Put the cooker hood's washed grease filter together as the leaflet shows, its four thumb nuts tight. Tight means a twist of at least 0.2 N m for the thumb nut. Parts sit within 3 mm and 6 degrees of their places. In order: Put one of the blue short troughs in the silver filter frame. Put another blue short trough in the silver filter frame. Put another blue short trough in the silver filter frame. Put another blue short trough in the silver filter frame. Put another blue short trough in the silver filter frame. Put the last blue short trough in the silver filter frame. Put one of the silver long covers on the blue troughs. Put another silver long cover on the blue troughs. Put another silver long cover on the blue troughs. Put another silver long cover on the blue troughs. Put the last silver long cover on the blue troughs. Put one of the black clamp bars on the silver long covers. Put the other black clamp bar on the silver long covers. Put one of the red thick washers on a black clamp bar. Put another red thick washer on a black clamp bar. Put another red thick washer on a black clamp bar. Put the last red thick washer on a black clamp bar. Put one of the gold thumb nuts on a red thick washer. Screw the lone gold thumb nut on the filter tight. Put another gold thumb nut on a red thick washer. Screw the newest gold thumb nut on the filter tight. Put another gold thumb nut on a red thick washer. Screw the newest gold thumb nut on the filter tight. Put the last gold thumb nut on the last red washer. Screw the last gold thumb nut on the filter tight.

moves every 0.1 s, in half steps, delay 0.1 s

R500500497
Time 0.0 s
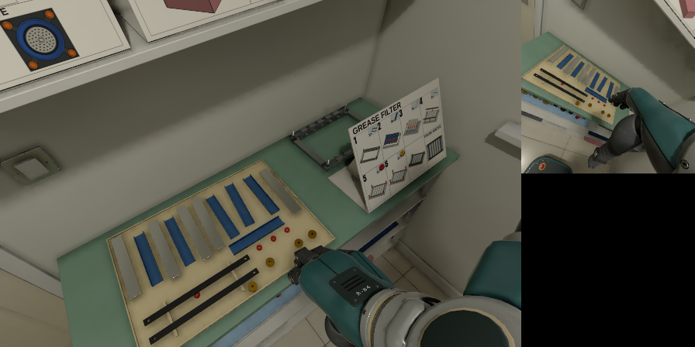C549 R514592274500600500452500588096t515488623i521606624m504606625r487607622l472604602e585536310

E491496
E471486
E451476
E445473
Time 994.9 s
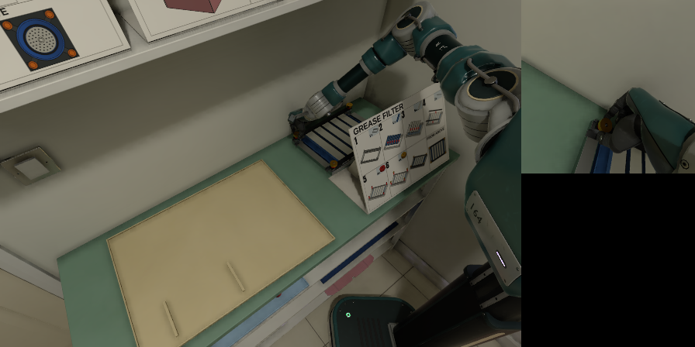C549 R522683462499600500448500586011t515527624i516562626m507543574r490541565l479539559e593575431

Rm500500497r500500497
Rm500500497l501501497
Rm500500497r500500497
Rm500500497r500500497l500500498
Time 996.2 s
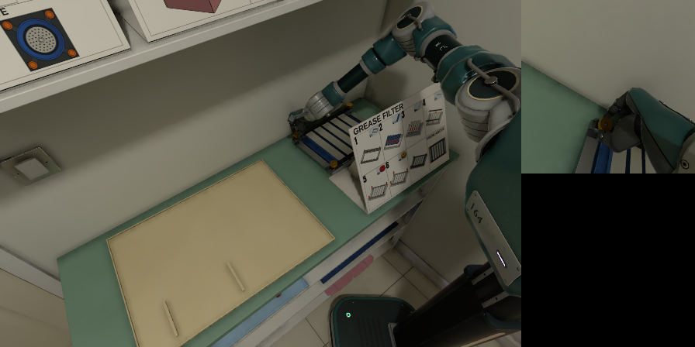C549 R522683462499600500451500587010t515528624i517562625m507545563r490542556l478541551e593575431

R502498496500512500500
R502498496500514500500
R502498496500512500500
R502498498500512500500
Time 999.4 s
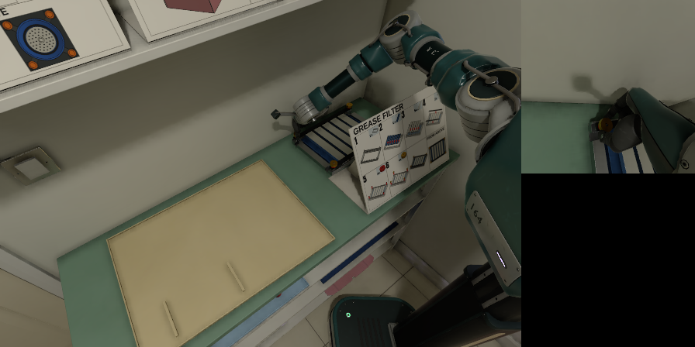C549 R522683462500600500497500600010t514528624i515561625m507545563r490543556l478541551e586580431

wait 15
Rt513532487i505474489
hold
R502498498500504500500
R502496498500510500500
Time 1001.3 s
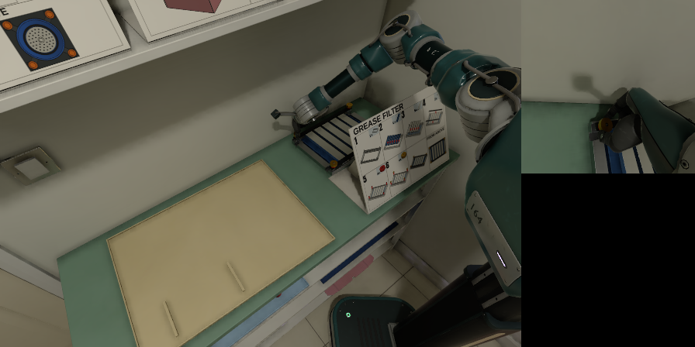C549 R522683462500600500497500600010t515528624i515562625m507545563r490543556l478541551e586580431

R500496496500512500500
R500498496502512500500
R500498496502512500500
R500496498500512500500
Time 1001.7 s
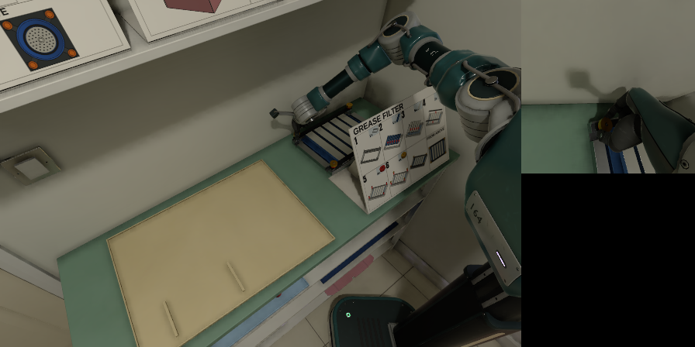C549 R522683462500600500503500600010t516528624i515562625m507545563r490543556l478541551e585580431

R500496498500512500500
R500498498500512500500
R500498498500512500500
R500496498500512500500
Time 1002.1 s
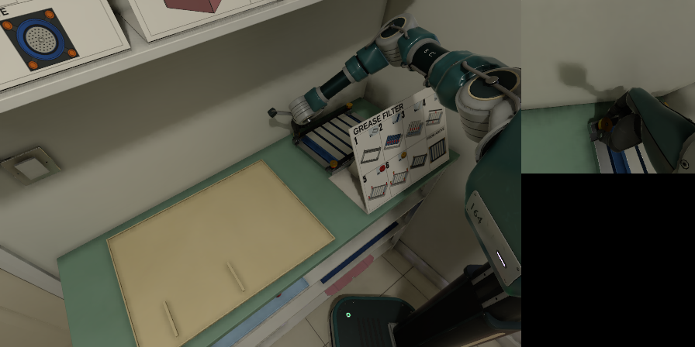C549 R522683462500600500511500599010t517528624i515562625m507545563r490543556l478541551e583581430

R500496498500512500500
R500496498500512502500t510532487i505473488
R500496498500512502500
R500496498500512500500
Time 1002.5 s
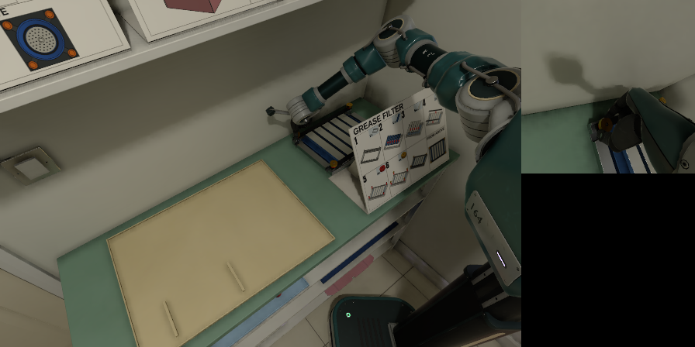C549 R522683462500600500518500598010t516528624i516562625m507545563r490543556l478541551e582582430

R500498498500512500500
R500498498500512500500i504472487
R500498498500512500500
R500498498500512500500
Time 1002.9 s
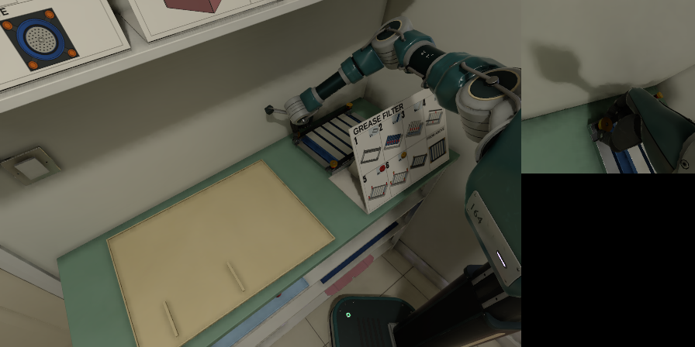C549 R522683462500600500525500597010t516528624i517562626m507545563r490543556l478541551e581583430

R500498498500512500500e484502498
R500498498502512500500e484500496
R500498498500510500500
hold
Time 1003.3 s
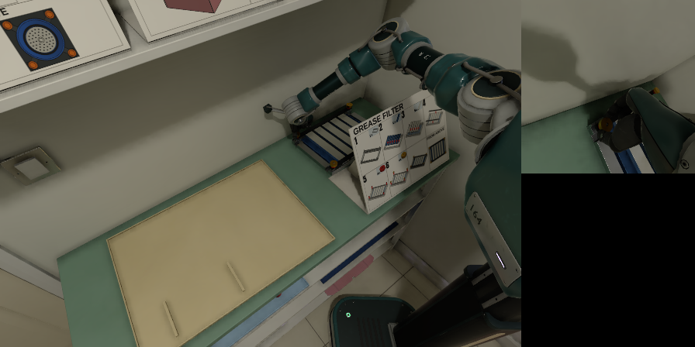C549 R522683462500600500533500595010t515528624i516562625m507545563r490543556l478541551e579583430

Ri504473488
hold
hold
hold
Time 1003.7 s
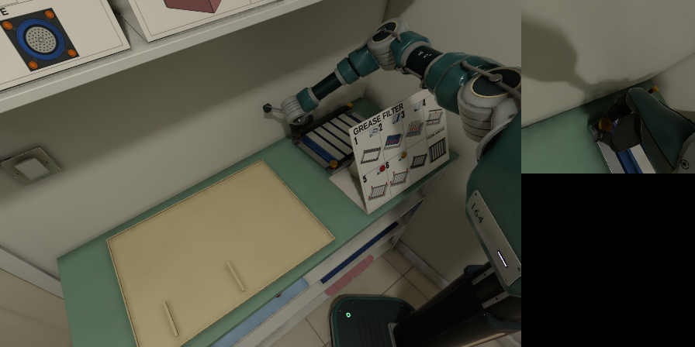C549 R522683462500600500534500594010t515528624i516562625m507545563r490543556l478541551e578583429

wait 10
Rt512532486
hold
hold
hold
Rt508518495i502485495
Rt501502500i500498500
Rt500499500i500501500
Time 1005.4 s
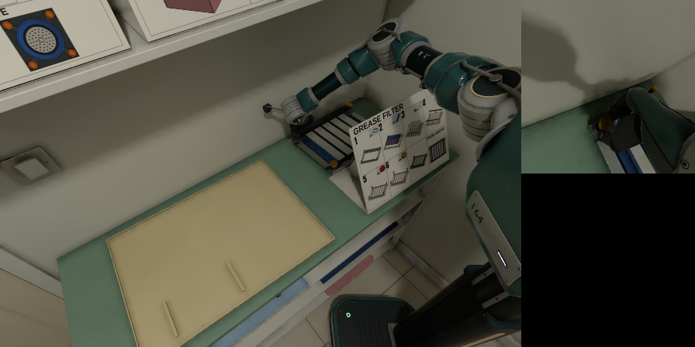C549 R522683462500600500534500594010t515528624i516562626m507545563r490543556l478541551e578583429

R502498498t501499500i500501500
Rt501498499i500501499
Rt501498500i500502500
Rt501493500i500508500m500499504r500499502l500498502
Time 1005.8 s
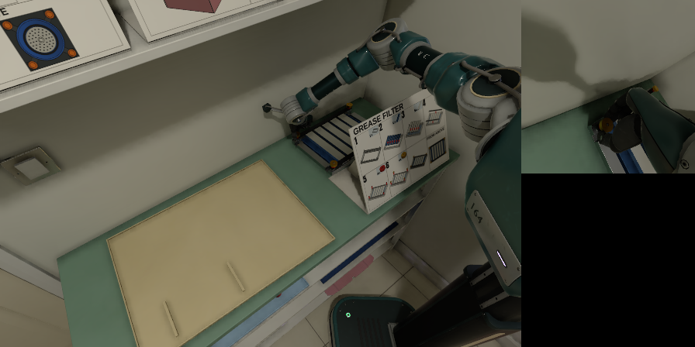C549 R522683462500600500535500594014t515526624i516565626m507545563r490543556l478541551e578583429

Rt500495500i499509500m500499506r500500504l500498505
Rt500497500i499506500m500500506r500499503l500499504
Ri499501500m499500506r500498506l501500502
R502498498502498500500m499499505l501500504
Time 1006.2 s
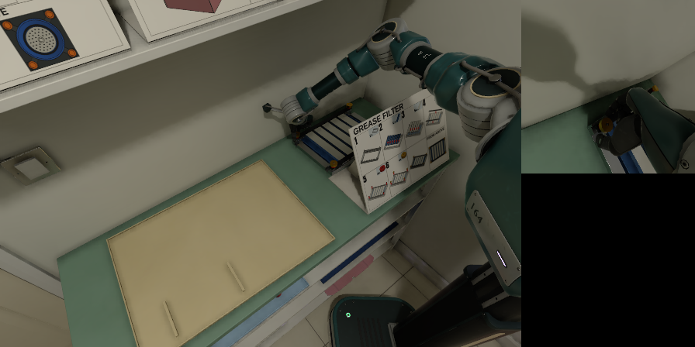C549 R522683462500600500535500594023t515520624i515573626m507544568r490542559l478540554e578583429

R502498498502494502500t500501500m500500502r500500503
R502498496500490502500m500500502r500500502l500499504
R502498498500486500500m500500502r500500502l500500502
R502498498500488500500
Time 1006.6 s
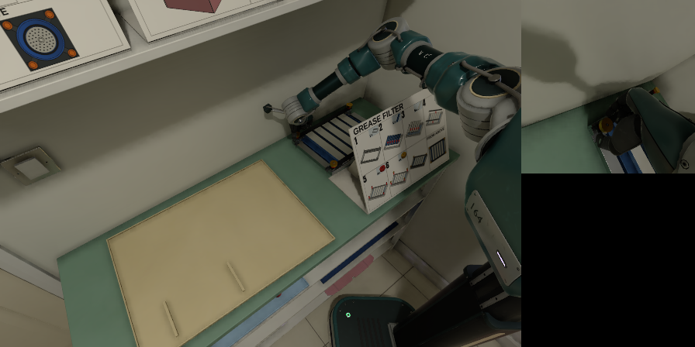C549 R522683462500600500531500595022t515521624i515573626m506544572r490541564l479539558e579582430

R502498498500494500500
hold
hold
R502498498500492500500
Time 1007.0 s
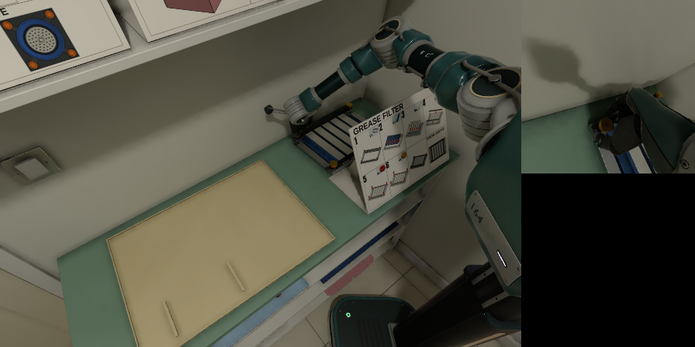C549 R522683462500600500526500597022t515521624i515573626m506543574r490540566l478539560e580582430

R502498498500484500500
R504498498500474500500
R502498496500466500500
R502498498500462500500
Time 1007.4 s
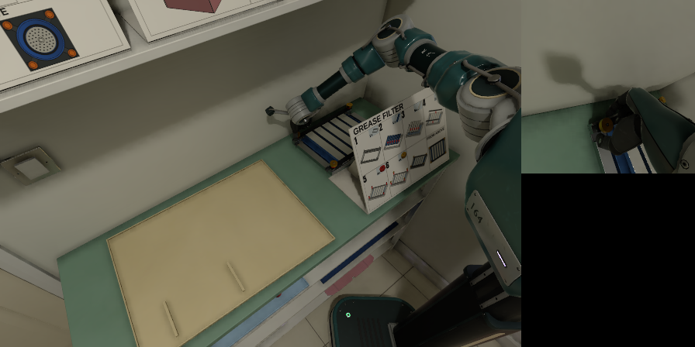C549 R522683462500600500515500599022t515521624i515573626m506543574r490540566l478539560e582581430

R502498498500460502500
R504498498500460502500
R504498496500460500500
R502498498500460500500
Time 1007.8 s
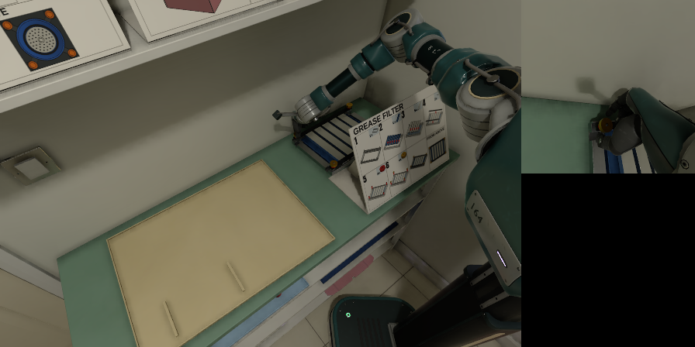C549 R522683462500600500486500599022t515521624i515573626m506543574r490540566l478539560e587578431

R502498498500462502500
R502498498500468502500
R502498496500474500500
R502496498500482500500
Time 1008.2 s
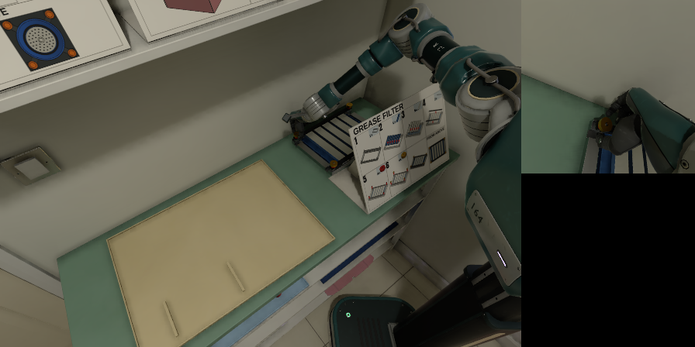C549 R522683462500600500460500592022t515521624i515573626m506543574r490540566l478539560e591576431

R502496498500488500500
R502498498
hold
hold
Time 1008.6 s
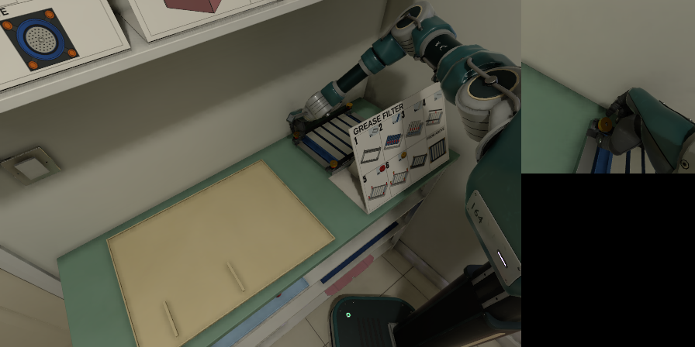C549 R522683462500600500451500587022t515521624i515573626m506543574r490540566l478539560e593575431

hold
Rt499504500i500494500
hold
R502500498t500504500i500493499
Rt500504500i500493499
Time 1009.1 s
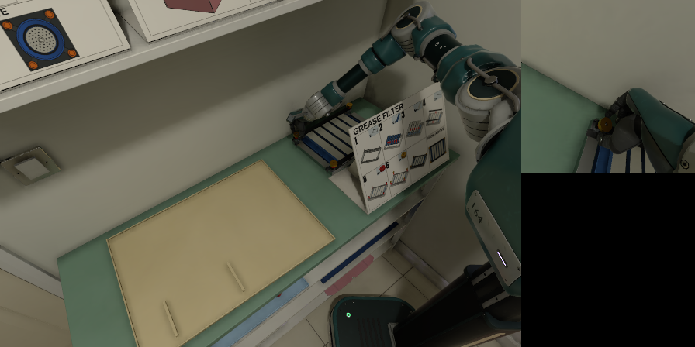C549 R522683462500600500451500587016t515524624i515568626m506544574r490540566l478539560e593575431

Rt500504500i500494500
Rt500504500
Rt501505499i501495499
Rt502517495i503484494m500500497r500500498l501500498
Rt503528490i505474488r500500497
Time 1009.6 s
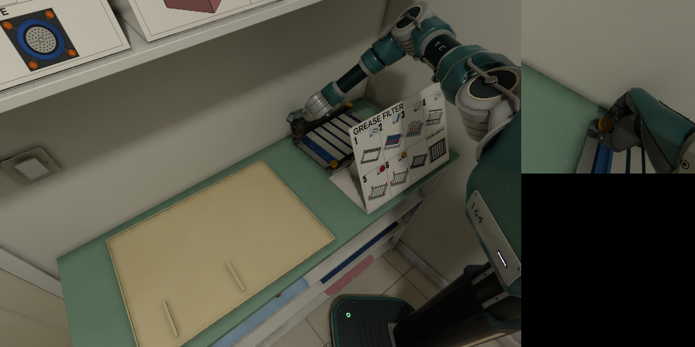C549 R522683462500600500451500587011t515527624i516563626m506544574r490540565l479539559e593575431

Rt503529489i505472487m500500497l501500497
Rt503531488i505471487m500500497r500500497
Rt504531488m500500497r500500497l501500498
Rm500500497l500500498
Rm500500497r500500497l500500498
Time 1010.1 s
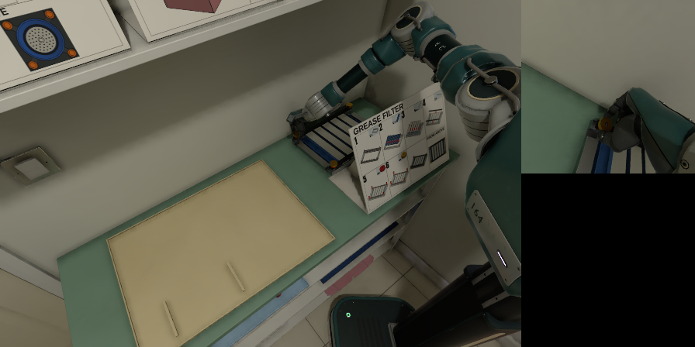C549 R522683462500600500451500587009t515529624i517562625m506544569r490540561l479539556e593575431

hold
Rt504530488m500500497r500501497l500501498
hold
Rm500500497r500501498l500501498
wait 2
R502498496500504500500m500501499r500501499l500501499
